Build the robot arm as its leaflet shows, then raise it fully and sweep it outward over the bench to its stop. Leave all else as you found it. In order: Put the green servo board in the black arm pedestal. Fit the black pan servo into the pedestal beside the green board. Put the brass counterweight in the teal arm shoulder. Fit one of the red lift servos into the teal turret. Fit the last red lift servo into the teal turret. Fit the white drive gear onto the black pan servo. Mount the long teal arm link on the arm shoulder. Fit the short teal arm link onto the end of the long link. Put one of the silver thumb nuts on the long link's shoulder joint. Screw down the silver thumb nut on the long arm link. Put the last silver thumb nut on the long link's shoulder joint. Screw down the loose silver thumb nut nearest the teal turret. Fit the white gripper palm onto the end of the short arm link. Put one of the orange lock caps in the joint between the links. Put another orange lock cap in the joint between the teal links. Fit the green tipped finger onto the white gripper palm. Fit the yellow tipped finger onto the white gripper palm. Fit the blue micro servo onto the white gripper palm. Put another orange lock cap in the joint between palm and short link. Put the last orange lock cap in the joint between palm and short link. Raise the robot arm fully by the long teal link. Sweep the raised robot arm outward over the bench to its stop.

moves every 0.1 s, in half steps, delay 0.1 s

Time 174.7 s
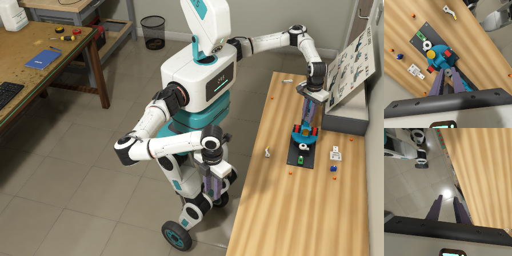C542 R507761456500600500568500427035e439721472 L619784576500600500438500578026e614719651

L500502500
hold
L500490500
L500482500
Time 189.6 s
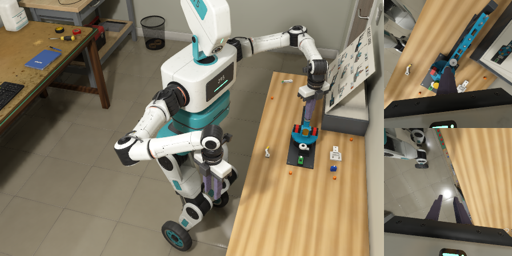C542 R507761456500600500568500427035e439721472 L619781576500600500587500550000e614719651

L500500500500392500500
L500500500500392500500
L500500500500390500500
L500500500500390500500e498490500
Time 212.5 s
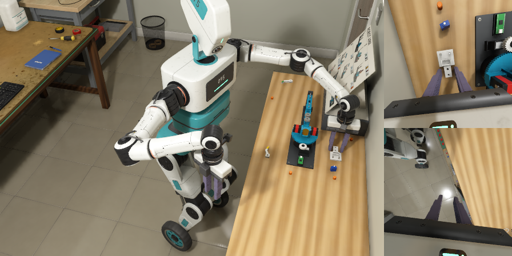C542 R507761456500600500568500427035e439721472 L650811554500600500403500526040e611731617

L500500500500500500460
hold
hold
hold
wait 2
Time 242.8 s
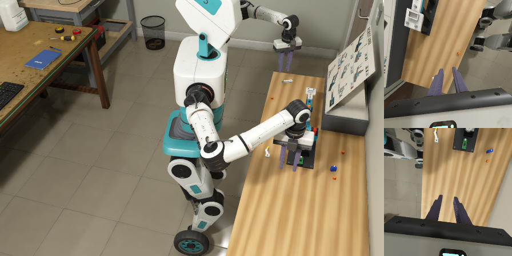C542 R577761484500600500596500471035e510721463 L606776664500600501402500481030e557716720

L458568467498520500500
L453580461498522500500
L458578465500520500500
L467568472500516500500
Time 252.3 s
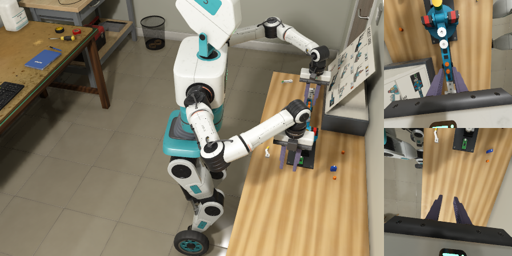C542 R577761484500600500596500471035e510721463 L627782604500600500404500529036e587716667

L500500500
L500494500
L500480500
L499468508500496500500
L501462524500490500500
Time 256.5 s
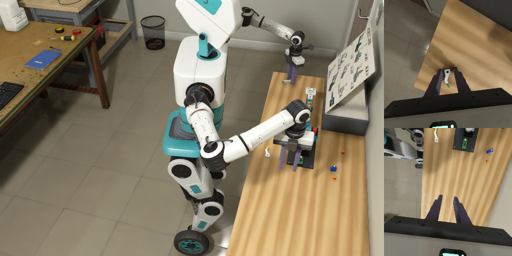C542 R577761484500600500596500471035e510721463 L626811690500600500530500405036e559725720

hold
hold
hold
hold
L500494500
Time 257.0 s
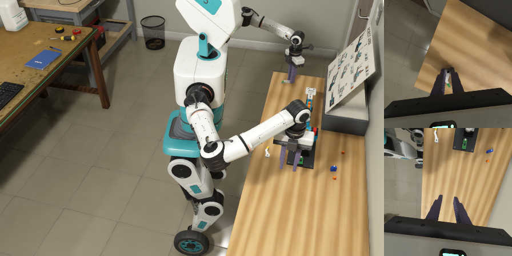C542 R577761484500600500596500471035e510721463 L625811690500600500530500405017e558725720

L498482502
L498470502
L500466500
L500472498
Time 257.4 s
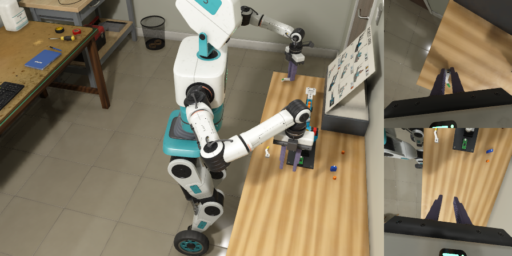C542 R577761484500600500596500471035e510721463 L625806691501600500530500405017e558724721

L502480498
L500488500
hold
hold
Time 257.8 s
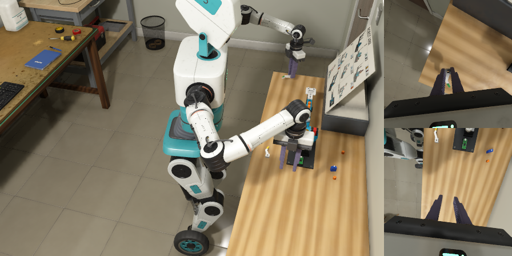C542 R577761484500600500596500471035e510721463 L625802690500600500530500405017e557723721

hold
L501498494500510500500
L504494485500522500500
L505488475500534500500
L506482467500548502500
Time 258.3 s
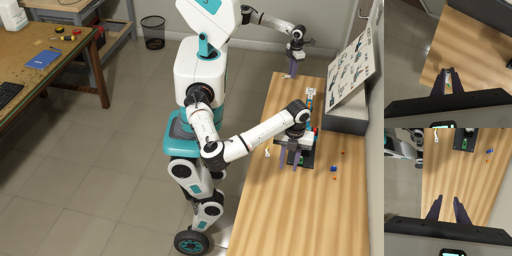C542 R577761484500600500596500471035e510721463 L626802689500600500522500402017e558723720

L509474453500566500500
L515466438500578500500
L518460426500584500500e536478462
L521456417500586500500e541474453
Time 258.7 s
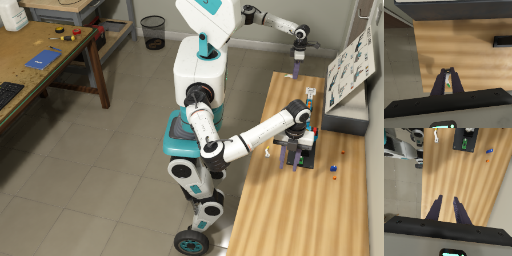C542 R577761484500600500596500471035e510721463 L628796679500600500475500403017e563721716

L518454411500586500500
L520454407498586500500
L520456407500586500500
L522456411500586500500
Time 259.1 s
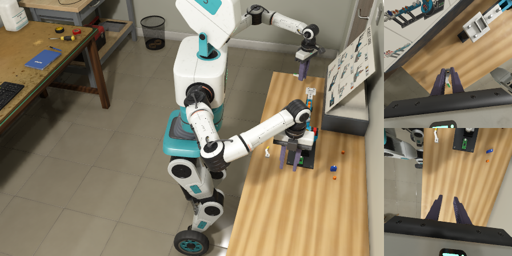C542 R577761484500600500596500471035e510721463 L632786660500600500421500438017e572716705

L519460415500586500500
L515466420500584500500
L514472430500574500500
L511478440500558500500
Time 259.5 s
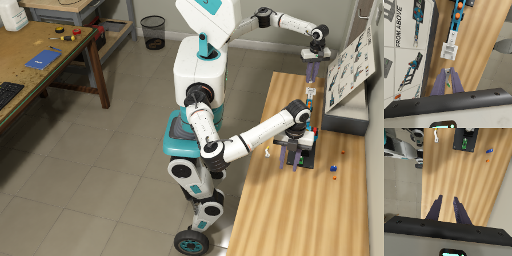C542 R577761484500600500596500471035e510721463 L637777641500600500400500499017e580714690

L509494457500536498500
L505506473
L503512488498504500500
L502510496
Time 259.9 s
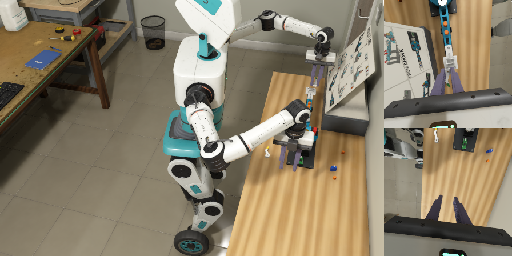C542 R577761484500600500596500471035e510721463 L639776631500600501404500528017e583713681

L500506498
hold
hold
hold
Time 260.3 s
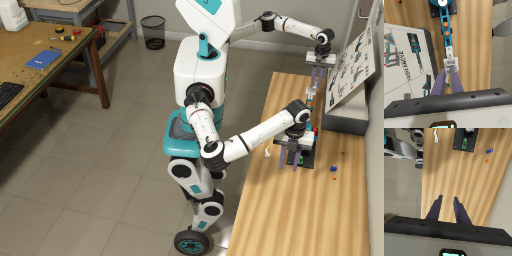C542 R577761484500600500596500471035e510721463 L639777630500600500404500528017e584714681

L500502500
L498504500502500500500
L498508500e498496500
L500512498e498498500
L502510498
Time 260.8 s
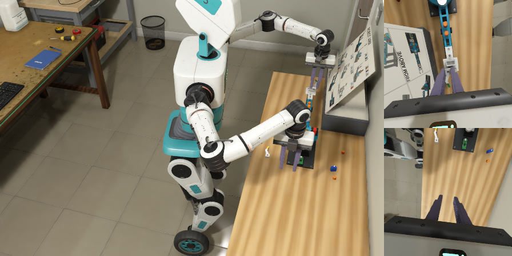C542 R577761484500600500596500471035e510721463 L638778630500600501404500528017e584714681

L500510500
L500506500
hold
hold
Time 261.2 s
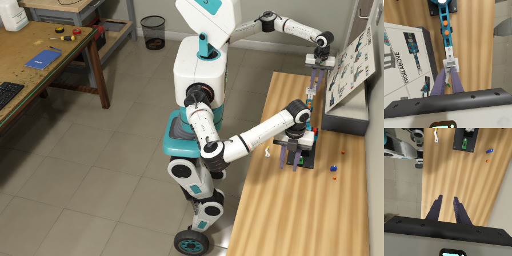C542 R577761484500600500596500471035e510721463 L639780630500600501404500528017e584714681

L500504500
L502508500
L500510500
L500510500
L500510500
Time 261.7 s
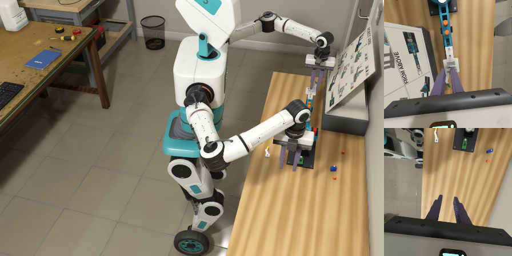C542 R577761484500600500596500471035e510721463 L639781630500600501404500528017e584715681

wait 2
L500504500
L500498500
L500496500
hold
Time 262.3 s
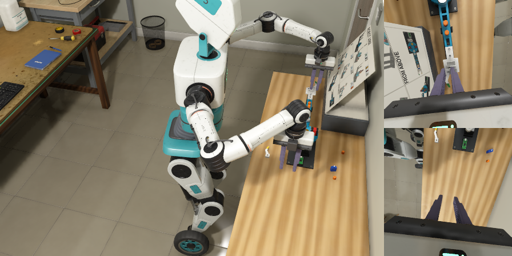C542 R577761484500600500596500471035e510721463 L639780630500600500404500528017e584715681

L500496500
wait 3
L500498500500500500515
L500498500500500500506
hold
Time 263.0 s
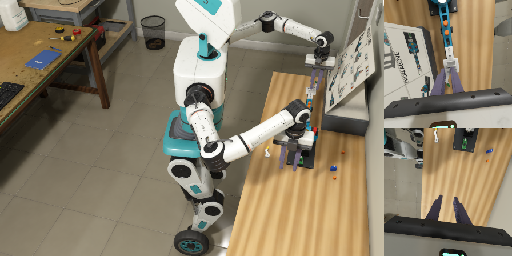C542 R577761484500600500596500471035e510721463 L639780630500600501404500528017e584714681

hold
hold
hold
R499504506 L500494500
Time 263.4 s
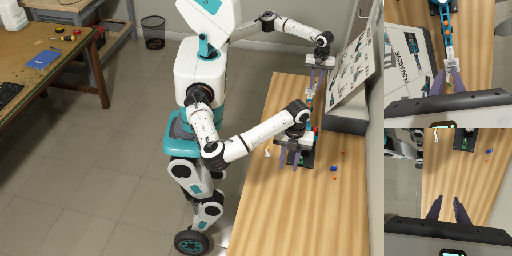C542 R577761484500600500596500471035e510721463 L639780630500600501404500528023e584714681

R498510516 L498482500
R498518532 L493474511
R496528551 L482474532
R494538571 L472476554
